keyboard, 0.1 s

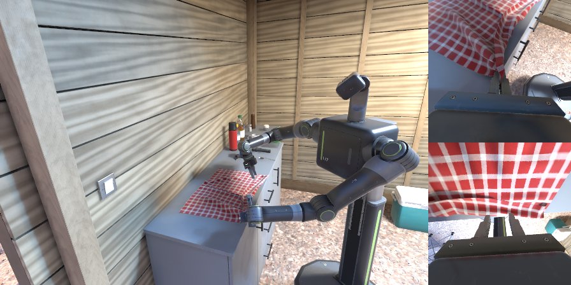R 221 759 1437, 30 95 -13, 39 0 92, 40. L 129 798 1034, -5 67 74, 100 3 4, 2. Camera 830, -2 34 94, 100 6 0

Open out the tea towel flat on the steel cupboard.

R> d15 f5 w22 k2 l3 L> x2
